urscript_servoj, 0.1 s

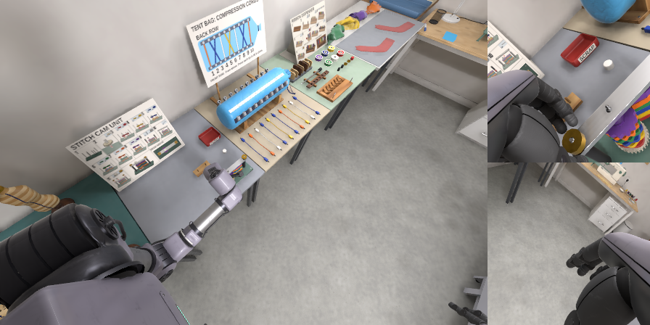R joints -8 59 125 41 -69 32, 455 -425 329, 0 0 -100, 100 0 0, 96, tips 15 -12 123, 26 105 124, 5 106 125, -16 106 122, -40 102 103. L joints -10 -1 103 -36 -83 76, 362 367 127, 0 0 -100, -26 -97 0, 34, tips 15 -22 124, 23 -71 126, 5 -72 126, -11 -40 66, -27 -38 60. Torso joints 802. Base. Head 45 62. Camera 205 45 916, 33 33 -88, 71 -71 0
servoj([-0.1367, 1.0222, 2.1811, 0.7079, -1.1964, 0.5531]) # right
rq_move(0) # right
set_thumb([0.015, -0.012, 0.123]) # right
set_index([0.026, 0.105, 0.124]) # right
set_middle([0.005, 0.106, 0.125]) # right
set_ring([-0.016, 0.106, 0.122]) # right
set_little([-0.040, 0.102, 0.103]) # right
servoj([-0.1676, -0.0111, 1.7927, -0.6314, -1.4570, 1.3309]) # left
rq_move(163) # left
set_thumb([0.015, -0.022, 0.124]) # left
set_index([0.023, -0.071, 0.126]) # left
set_middle([0.005, -0.072, 0.126]) # left
set_ring([-0.011, -0.040, 0.066]) # left
set_little([-0.027, -0.038, 0.060]) # left
set_torso([0.802])
set_base([0.000, 0.000, 0.0000])
set_head([0.7862, 1.0832])

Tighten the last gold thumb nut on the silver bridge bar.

servoj([-0.1674, -0.0111, 1.7927, -0.6315, -1.4572, 1.3298]) # left
rq_move(188) # left
set_thumb([0.015, -0.027, 0.124]) # left
set_index([0.022, -0.065, 0.126]) # left
set_middle([0.005, -0.066, 0.126]) # left
set_ring([-0.012, -0.040, 0.066]) # left
set_little([-0.027, -0.038, 0.059]) # left
set_base([0.000, 0.000, -0.0001])
set_head([0.7882, 1.0804])
